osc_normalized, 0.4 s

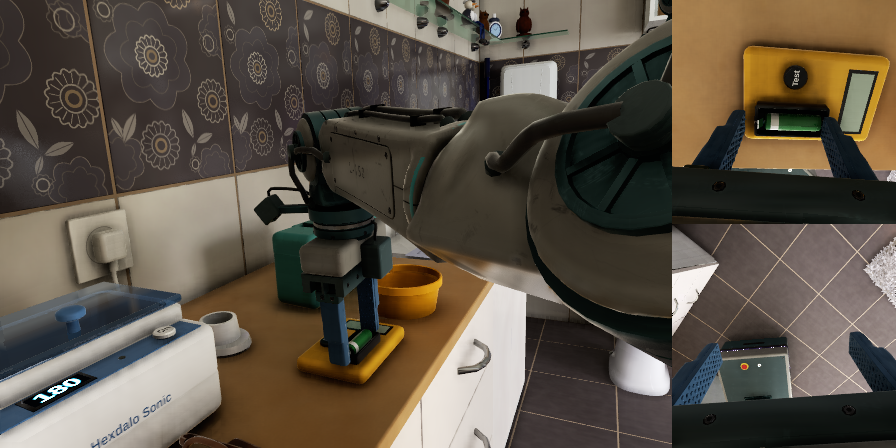R 725 -239 244, 0 0 -100, 0 -100 0, 110. L 508 472 39, 6 -6 -100, 71 -70 8, 65. Camera 40 615 267, 94 -26 -20, -28 -96 -6

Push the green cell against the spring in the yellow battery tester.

[0.000, 0.000, 0.000, 0.000, 0.000, 0.000, -1.00, 0.000, 0.002, -0.002, 0.000, 0.000, 0.000, 0.05]
